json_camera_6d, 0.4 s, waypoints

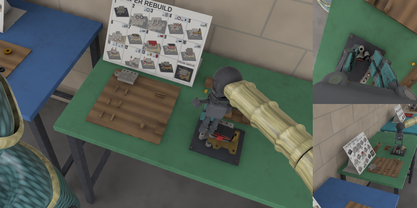R 182 69 1083, -13 60 79, 15 -78 61, 42. Base. Camera 971, 7 -62 -78
{"arm": {"position": [0.182, 0.069, 1.083], "rotation": [-0.980, -0.196, -0.008, 0.150, -0.777, 0.612], "gripper": 0.042}, "base": [0.000, 0.000, 0.000]}

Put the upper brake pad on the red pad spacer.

{"arm": {"position": [0.182, 0.071, 1.085], "rotation": [-0.983, -0.184, -0.016, 0.136, -0.781, 0.610], "gripper": 0.032}, "base": [0.000, 0.000, 0.000]}
